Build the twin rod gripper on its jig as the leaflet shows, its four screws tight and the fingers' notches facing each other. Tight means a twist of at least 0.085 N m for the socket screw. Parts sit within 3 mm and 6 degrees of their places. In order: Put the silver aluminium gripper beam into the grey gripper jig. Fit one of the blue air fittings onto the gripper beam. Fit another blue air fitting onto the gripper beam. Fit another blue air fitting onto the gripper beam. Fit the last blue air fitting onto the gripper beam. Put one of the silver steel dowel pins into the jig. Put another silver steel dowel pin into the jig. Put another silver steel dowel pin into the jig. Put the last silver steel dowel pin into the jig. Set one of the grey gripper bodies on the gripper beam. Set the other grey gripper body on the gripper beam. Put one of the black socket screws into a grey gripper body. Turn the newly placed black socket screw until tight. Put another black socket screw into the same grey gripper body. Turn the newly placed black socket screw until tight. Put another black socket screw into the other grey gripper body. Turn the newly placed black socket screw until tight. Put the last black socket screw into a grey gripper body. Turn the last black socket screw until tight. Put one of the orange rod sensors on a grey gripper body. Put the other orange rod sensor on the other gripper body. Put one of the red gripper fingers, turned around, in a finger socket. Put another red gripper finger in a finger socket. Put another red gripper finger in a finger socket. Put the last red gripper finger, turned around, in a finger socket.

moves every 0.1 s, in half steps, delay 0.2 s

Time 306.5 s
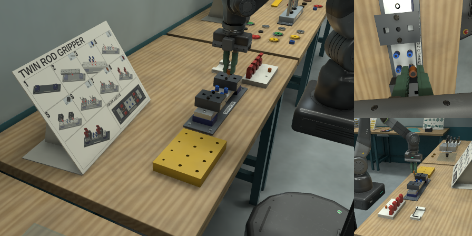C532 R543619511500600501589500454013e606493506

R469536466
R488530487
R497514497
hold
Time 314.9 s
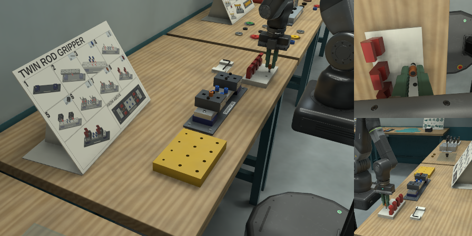C532 R594638574500600500589500454013e609494536

R425454429
R423462424
R421468422
R419472423
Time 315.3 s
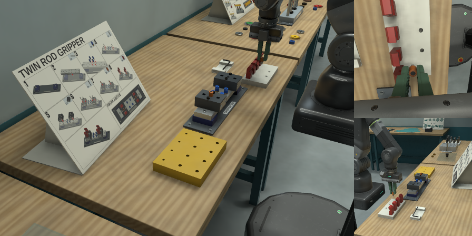C532 R579627561500600501589500454013e614491522

R419478423
R418484421
R423492424
R434504435
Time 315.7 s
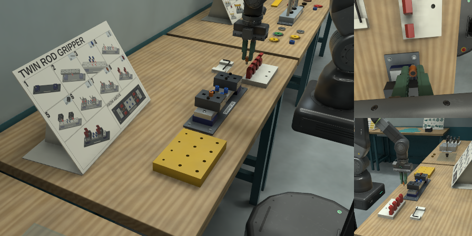C532 R562621544501600501589500454013e612491516

R453518454
R474526478
R492524493
hold
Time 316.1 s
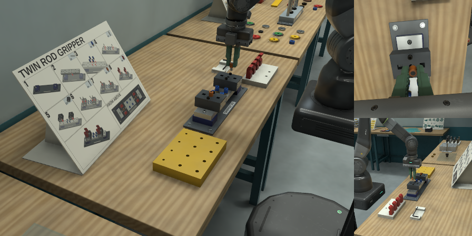C532 R549623531500600500589500454013e603493513

hold
hold
hold
hold
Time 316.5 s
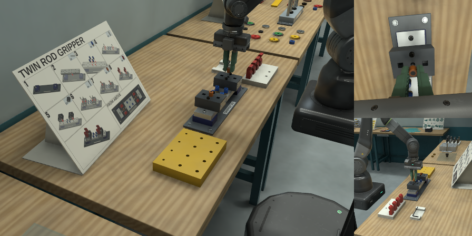C532 R548625531500600500589500454013e602494513

R501500503
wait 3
R503504499
R503506499
R502506501
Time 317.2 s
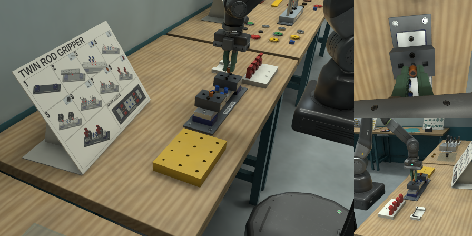C532 R548626531500600500589500454013e601494513

R500506500
R500506500
R502506501
R502504501
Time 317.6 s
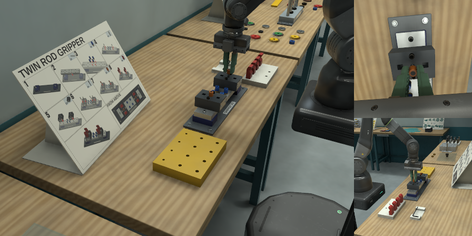C532 R548627531500600500589500454013e600494513

R502504501
hold
hold
hold
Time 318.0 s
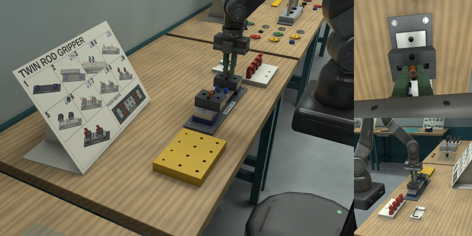C532 R548628531500600500589500454013e599495513

R502506501
R502512501
R502514501
R502516501
R502522501
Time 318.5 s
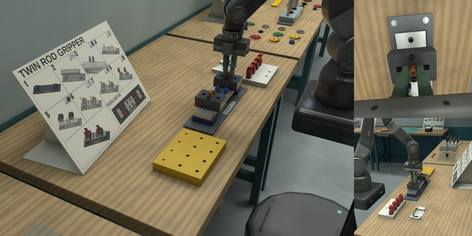C532 R548630531500600500589500454013e598495513

R502524501
R502524501
hold
hold
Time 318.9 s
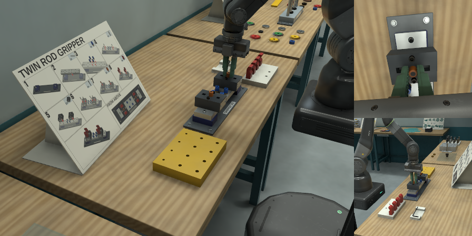C532 R548631531500600500589500454013e596496513

R502512501
R502506501
R502500501
R502496501
hold
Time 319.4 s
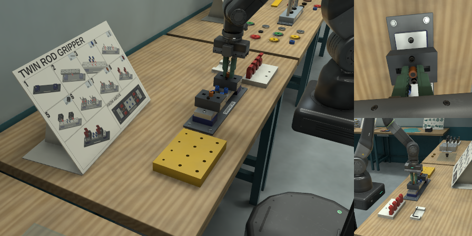C532 R548631531500600500589500454013e597496513

hold
R502494501500500500521
hold
hold
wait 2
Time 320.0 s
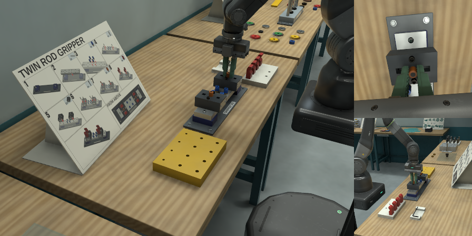C532 R548631531500600500589500454013e597496513

hold
R502492501
R502474501
R512462515500512500500
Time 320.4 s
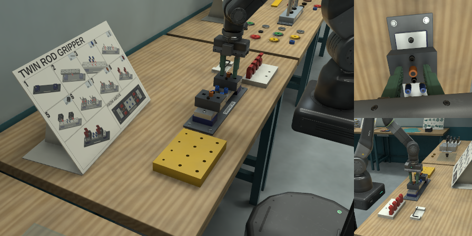C532 R548630531500600500589500454034e598495513

R530460542500530500500
R546468569500548500500
R558480588500564500500
R565492599500572500500
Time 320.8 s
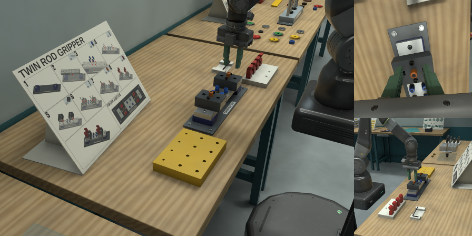C532 R554622540500600500577500436034e608492516

R566500601501574498500
R566504601501576498500
R566510601503576499500
R567516600503574499500
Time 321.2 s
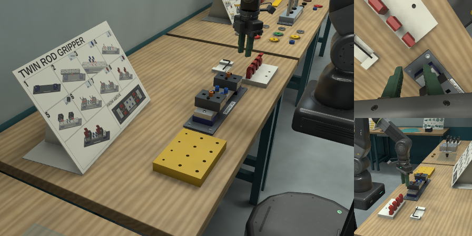C532 R568621561500600499531499405034e613491523

R565520599501574498500
R562526596501570498500
R555536587503562499500
R542542561503546499500
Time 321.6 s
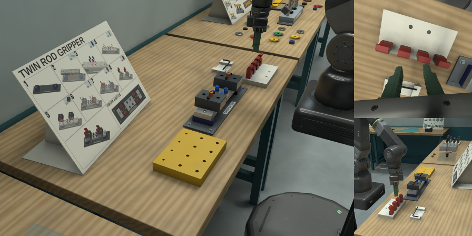C532 R582625583499600498476498403034e612493535

R523546531503524499500
R507544511503508499500
R501538503
R502524501
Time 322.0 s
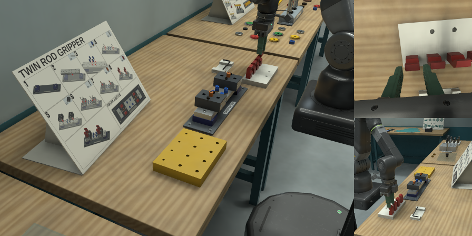C532 R588635592500600499455499411034e607498546

R501510498
hold
hold
hold
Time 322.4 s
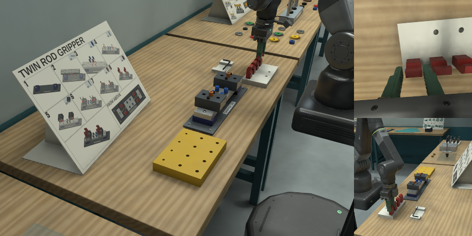C532 R588638592500600500455500411034e605500549

hold
hold
R501498496
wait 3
R500500500500502500466
hold
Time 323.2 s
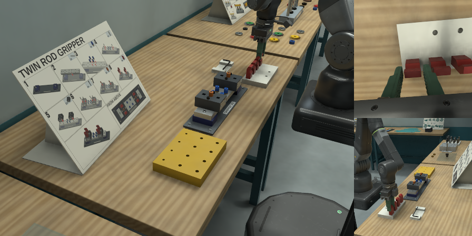C532 R588638592500600500455500411034e605499548

R501498498500500500500
hold
hold
R501500498
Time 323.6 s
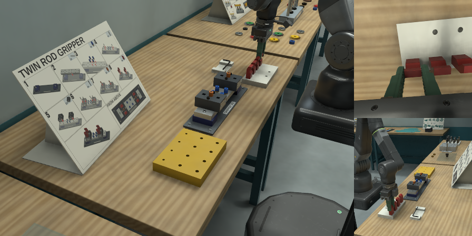C532 R588638592500600500454500411025e605499548

R501488498
R501468498
R498440493500490500500
R491412482500476500500
R482402462500450500500
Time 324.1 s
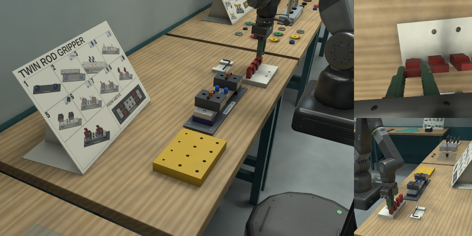C532 R588633592500600500455500411025e609496543

R470408441500418500500
R462424427500400500500
R458444420498392499500
R459462418498388499500
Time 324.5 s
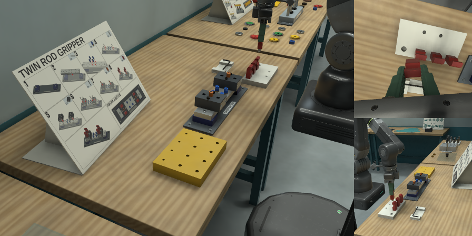C532 R584615584500600500492500400025e619491529

R458474420498386499500
R458482420497386501500
R457490422497388501500
R457496422497388501500
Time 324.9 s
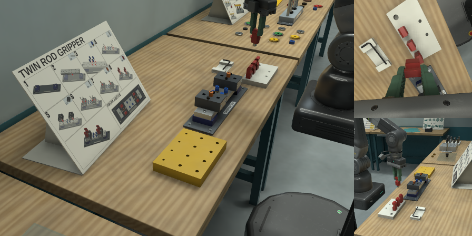C532 R573605564501600501577500436025e628488516

R456504419498386499500
R456510419500386500500
R458518420499388502500
R459530422497390501500
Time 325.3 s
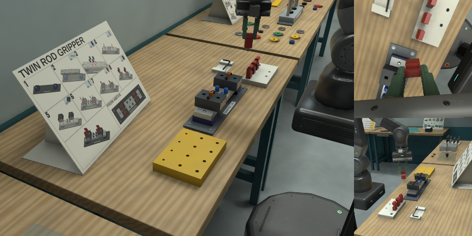C532 R565604549500600500600500506025e628488514

R460546425498394499500
R469552443498420499500
R485552469500456500500
R495538490499482502500
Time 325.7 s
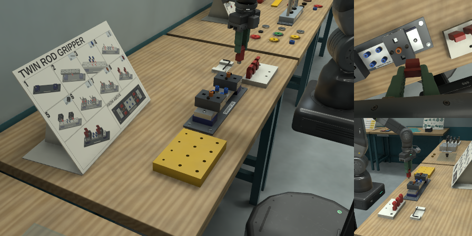C532 R555612531500600500557500582025e617490512

R499516497
hold
hold
R502500501
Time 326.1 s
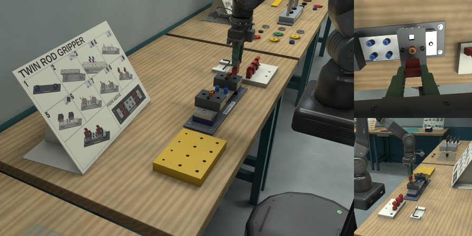C532 R553618528500600500545500589025e613491512

hold
R501502503
hold
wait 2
R502502501
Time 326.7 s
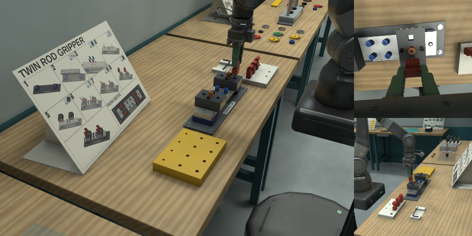C532 R553619529500600500545500589025e613491512

R502506501
R502508501
R500506500
R500504500
